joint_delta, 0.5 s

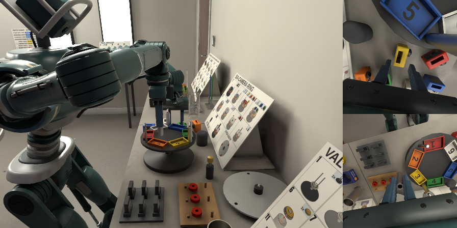R joints 110 37 -96 113 -74 90 -105, 392 -116 216, 0 -1 -100, 0 100 -1, 15. L joints 101 40 -113 104 -85 72 -32, 450 169 78, 0 0 -100, -100 6 0, 42. Torso joints 411. Base. Camera 424 -774 505, 1 93 -37, 100 -2 -2

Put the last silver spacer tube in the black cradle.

R527378549519555494646493 L500500500501500501501500 B500500500
